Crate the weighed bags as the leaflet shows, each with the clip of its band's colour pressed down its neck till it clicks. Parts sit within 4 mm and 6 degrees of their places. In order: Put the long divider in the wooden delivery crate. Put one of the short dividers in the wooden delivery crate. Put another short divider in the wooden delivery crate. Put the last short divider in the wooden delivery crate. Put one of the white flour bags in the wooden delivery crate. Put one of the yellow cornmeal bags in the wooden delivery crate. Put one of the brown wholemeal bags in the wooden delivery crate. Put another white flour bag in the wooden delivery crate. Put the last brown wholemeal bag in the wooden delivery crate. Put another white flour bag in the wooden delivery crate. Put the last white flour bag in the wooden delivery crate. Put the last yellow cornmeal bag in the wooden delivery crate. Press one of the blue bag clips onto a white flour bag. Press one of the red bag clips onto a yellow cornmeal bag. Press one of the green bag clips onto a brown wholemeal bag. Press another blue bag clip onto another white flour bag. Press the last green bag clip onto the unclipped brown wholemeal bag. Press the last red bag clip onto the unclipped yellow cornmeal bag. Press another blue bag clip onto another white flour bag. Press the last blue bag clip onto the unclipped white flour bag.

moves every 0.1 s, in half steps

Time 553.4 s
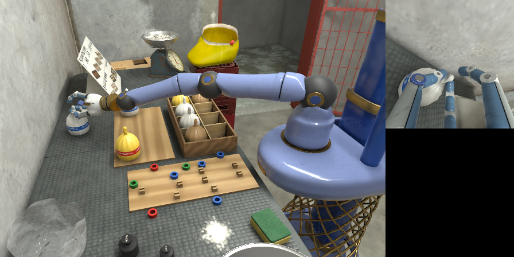C532 R378632496406525523509453588023t500485647i524514647m487508647e516595471

hold
hold
hold
hold
hold
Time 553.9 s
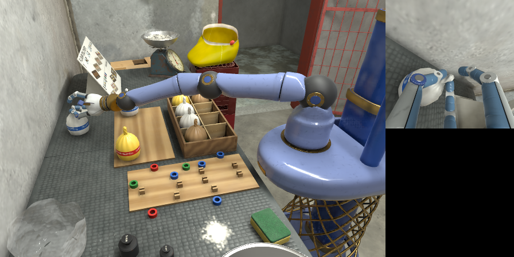C532 R378631496406525523509453588023t500485647i524514647m487508647e516595471

hold
hold
hold
hold
hold
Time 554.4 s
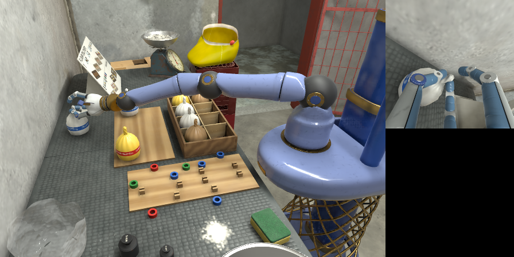C532 R378631496406525523509453588023t500485647i524514647m487508647e516595471

hold
hold
hold
hold
hold
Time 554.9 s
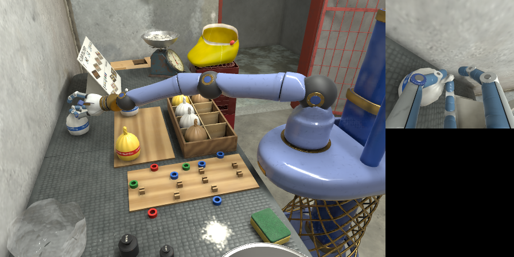C532 R378631496406525523509453588023t500485647i524514647m487508647e516595471

hold
hold
hold
hold
hold
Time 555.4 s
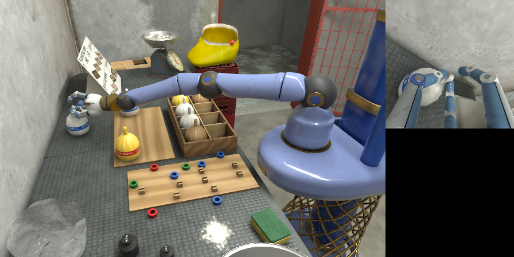C532 R378632496406525523509453588023t500485647i524514647m487508647e516595471

hold
hold
hold
hold
hold
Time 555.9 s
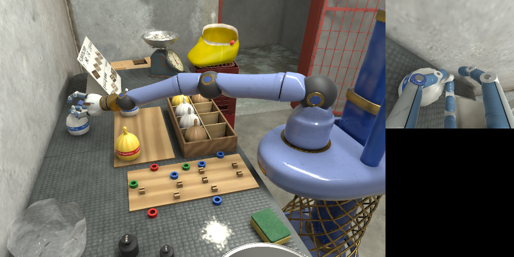C532 R378632496406525523509453588023t500485647i524514647m487508647e516595471

hold
hold
hold
hold
hold
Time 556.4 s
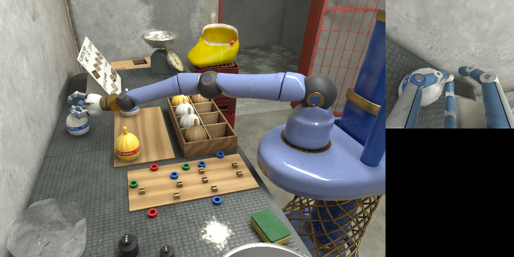C532 R378632496406525523509453588023t500485647i524514647m487508647e516595471

hold
hold
hold
hold
hold
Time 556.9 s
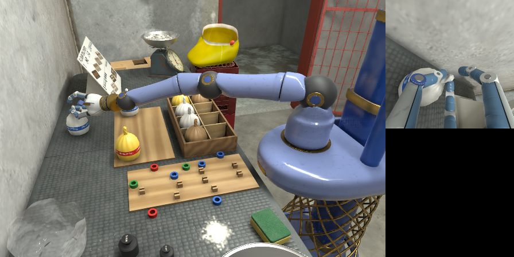C532 R378632496406525523509453588023t500485647i524514647m487508647e516595471

hold
Rm506496500
Rt500503499
Rt500504499
Rt500506499
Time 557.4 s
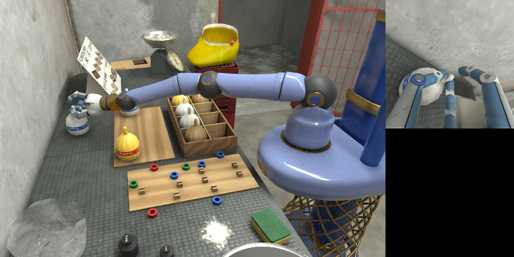C532 R378632496406525523509453588022t500485647i524514647m488507649e516595471

Rt500507498
Rt500508497
hold
hold
hold
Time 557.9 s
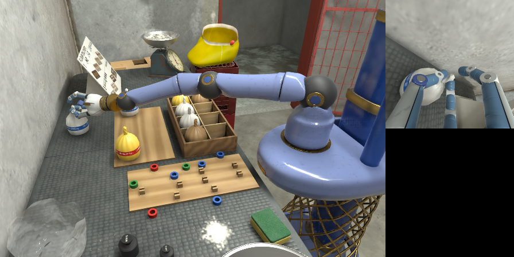C532 R378632496406525523509453588021t500487647i524514647m488509650e516595470

hold
hold
R500496500
hold
hold
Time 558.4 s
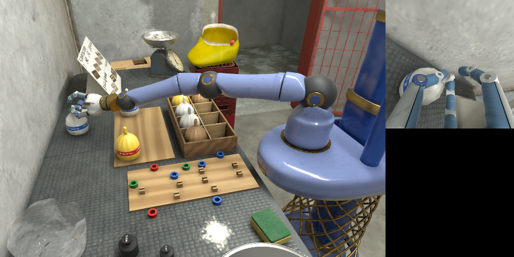C532 R378631496406525523509453588021t500487647i524514647m488509650e516595470

hold
hold
hold
hold
hold
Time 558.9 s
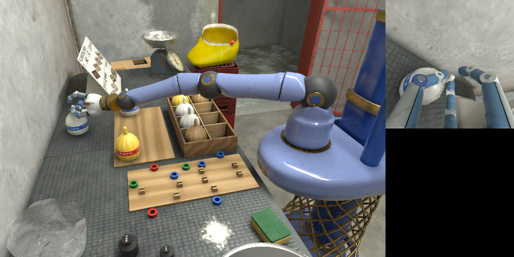C532 R378631496406525523509453588021t500487647i524514647m488509650e516595470

hold
hold
hold
hold
hold
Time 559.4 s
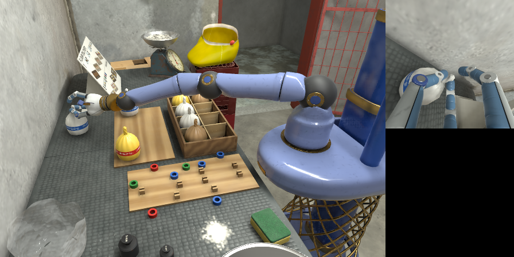C532 R378631496406525523509453588021t500487647i524514647m488509650e516595470

hold
hold
hold
hold
hold
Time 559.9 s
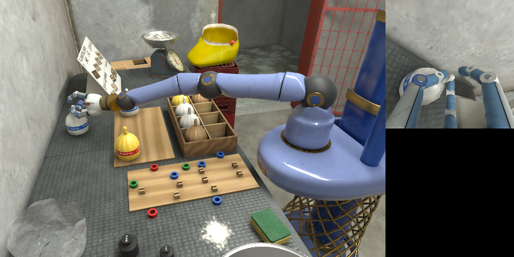C532 R378631496406525523509453588021t500487647i524514647m488509650e516595470

hold
hold
hold
hold
hold
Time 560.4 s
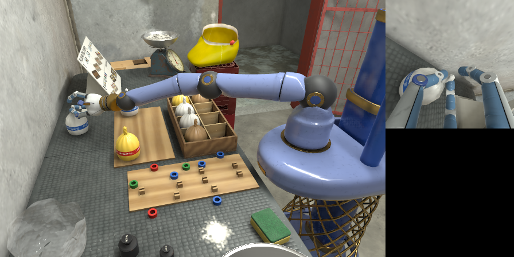C532 R378631496406525523509453588021t500487647i524514647m488509650e516595470

hold
hold
hold
hold
hold
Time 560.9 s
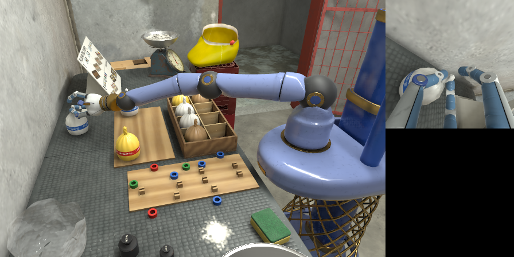C532 R378631496406525523509453588021t500487647i524514647m488509650e516595470

hold
hold
hold
hold
R500486500
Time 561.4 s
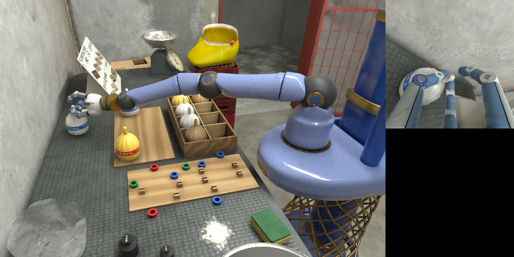C532 R378631496406525523509453588021t500487647i524514647m488509650e516595470

R502474499
R506460500
R513448502
R535436507498498501500
R555432509
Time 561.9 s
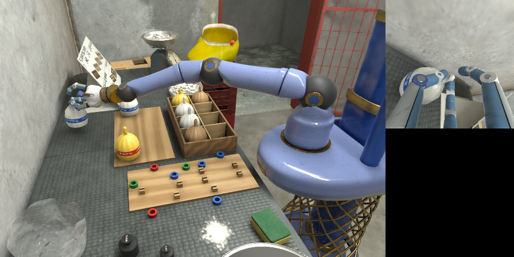C532 R381621496406525523509453588021t500487647i524514647m488509650e519582478

R542452506500496500500
R516484500
hold
R500498500
hold
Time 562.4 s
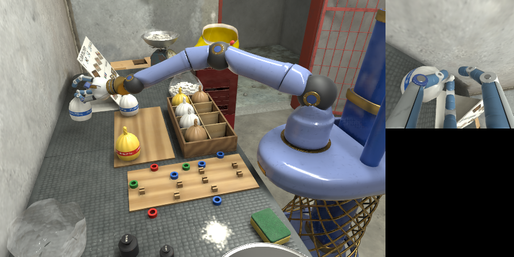C532 R387615497406525522508453588021t500488647i524514647m487509650e524574484

hold
hold
hold
hold
hold
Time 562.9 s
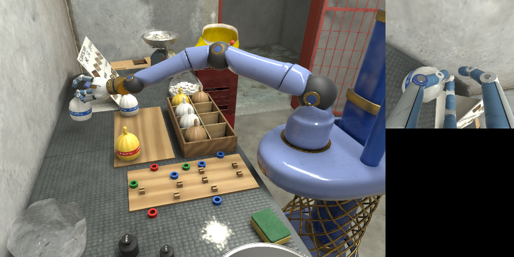C532 R387615497406525522508453588021t500488647i524514647m487509650e524574484

hold
hold
hold
hold
hold
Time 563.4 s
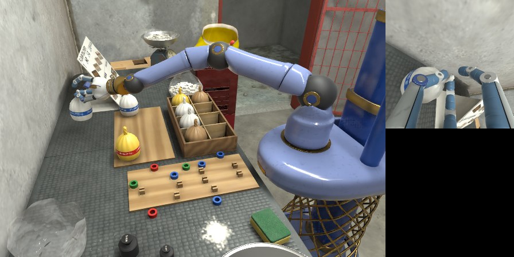C532 R387615497406525522508453588021t500488647i524514647m487509650e524574484

hold
hold
hold
hold
hold
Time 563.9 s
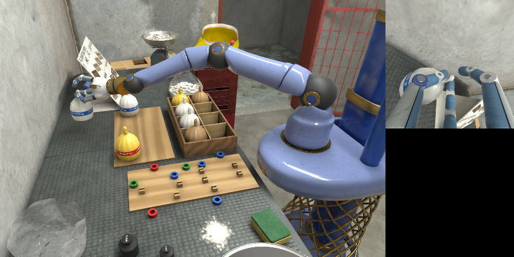C532 R387615497406525522508453588021t500488647i524514647m487509650e524574484

hold
hold
hold
hold
hold
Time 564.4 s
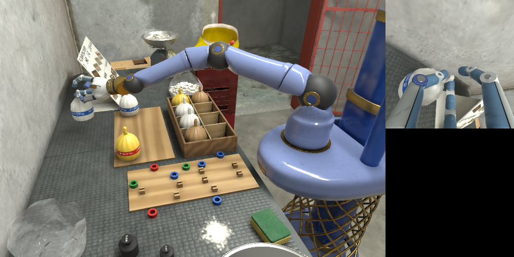C532 R387615497406525522508453588021t500488647i524514647m487509650e524574484

hold
hold
hold
hold
hold
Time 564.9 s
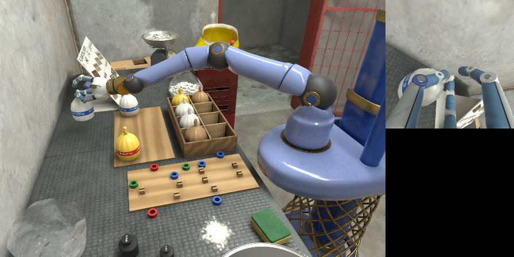C532 R387615497406525522508453588021t500488647i524514647m487509650e524574484

hold
hold
hold
hold
hold
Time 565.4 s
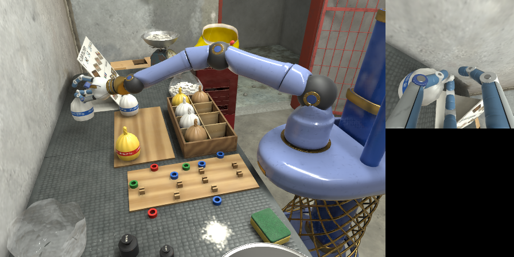C532 R387615497406525522508453588021t500488647i524514647m487509650e524574484

hold
hold
hold
hold
hold
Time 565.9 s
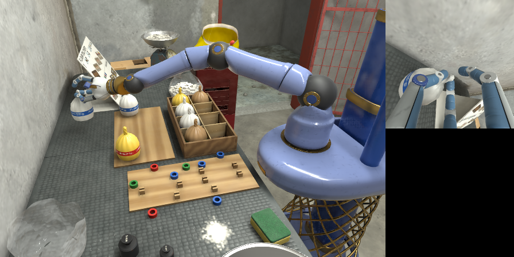C532 R387615497406525522508453588021t500488647i524514647m487509650e524574484

hold
hold
hold
hold
hold
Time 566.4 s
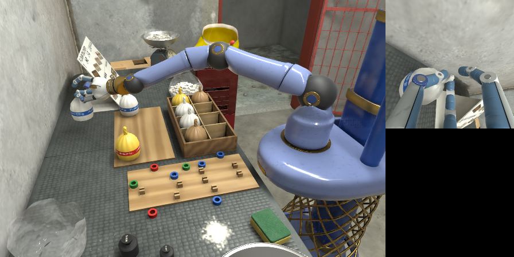C532 R387615497406525522508453588021t500488647i524514647m487509650e524574484

hold
hold
hold
hold
hold
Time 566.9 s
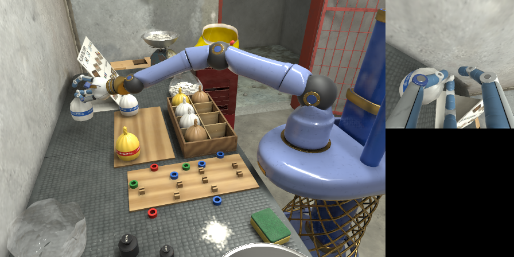C532 R387615497406525522508453588021t500488647i524514647m487509650e524574484

hold
hold
hold
hold
hold
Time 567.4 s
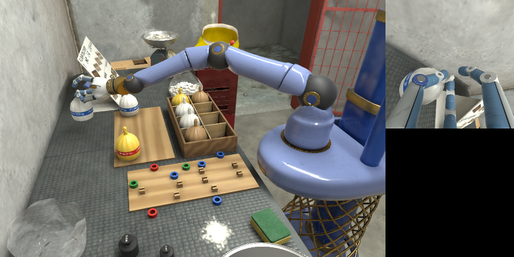C532 R387615497406525522508453588021t500488647i524514647m487509650e524574484

hold
Re498490491
Re491478476
Re487472466
Re488472463
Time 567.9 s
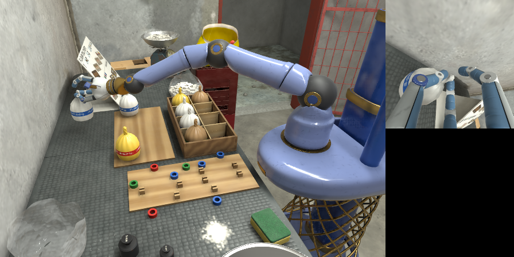C532 R387615497406525521508453588021t500488647i524514647m487509650e523570480

Re488476463
Re488478461
Re488482461
R503492500
R506484500
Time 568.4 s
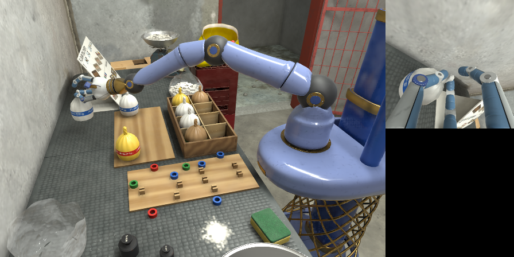C532 R387615497405525521507453588021t500488647i524514647m487509650e520566472

R514476501
R524468501
R538464505502498499500e527442504
R550462507e536434509
R563460510499496498500e548430520
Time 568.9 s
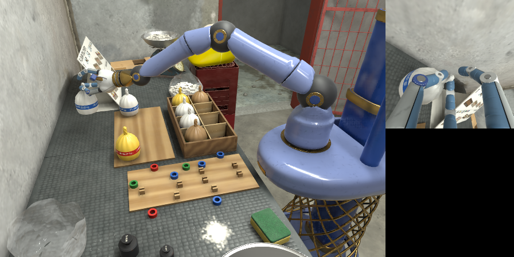C532 R395607498405525521507452588021t500488647i524514647m487509650e526553473

R576458512499496498500
R589458516499494498500
R599464516502492499500
R606468518502492499500
R609472518499492498500
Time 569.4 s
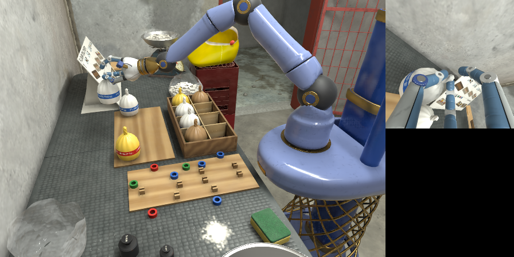C532 R419597501405526517502452588021t500488647i524514647m487509650e545534480

R612476518499492498500
R612476515500492500500
R614480514500492500500
R614482517500492500500
R612482518500492500500
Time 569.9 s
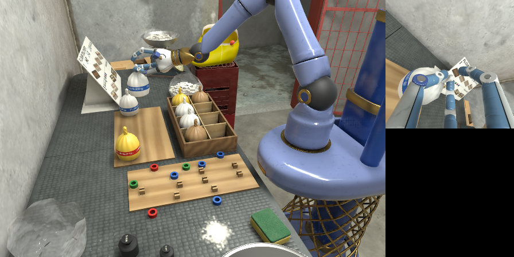C532 R449592506404526511497452588021t500488647i524514647m487509650e569521483

R612484518502492499500
R614488517502492499500
R614496517500492500500
R612504518500492500500
R609508518500490500500
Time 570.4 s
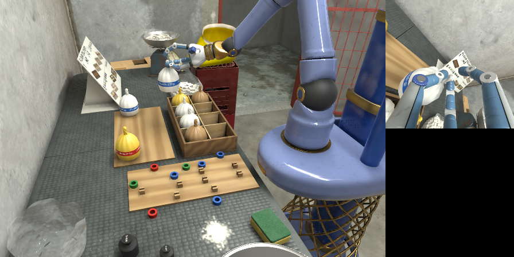C532 R480590510404526506492452587021t500488647i524514647m487509650e586514476

R609514518500490500500
R612522515500492503500
R603532513500494503500
R591540512500494500500
R572548510500494500500
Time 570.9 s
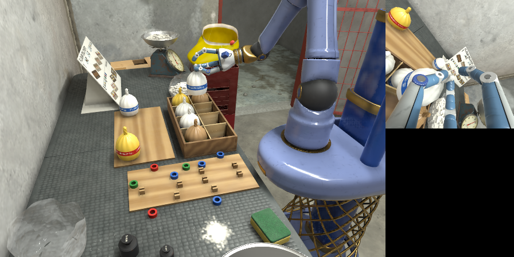C532 R507597513403526500487451586021t500488647i524514647m487509650e595513477

R552552509500494500500
R532552507
R517548504
R507538502
R502530499
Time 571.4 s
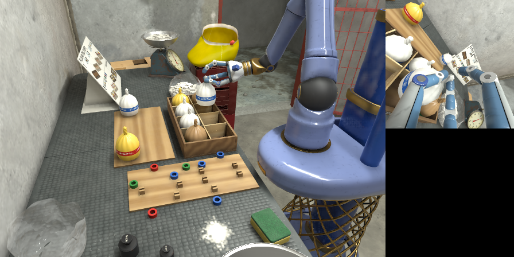C532 R516609515403525498485451586021t500488647i524514647m487509650e599520489

R500518497
R500508500
hold
hold
hold
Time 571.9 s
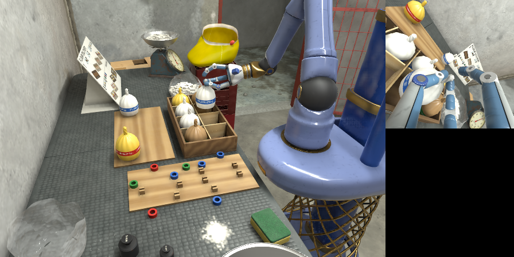C532 R516612515403526498485451586021t500488647i524514647m487509650e599522491

hold
hold
hold
hold
hold
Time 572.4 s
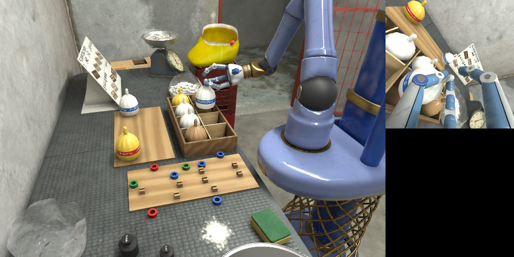C532 R516612515403526498485451586021t500488647i524514647m487509650e599522491

hold
hold
hold
hold
hold
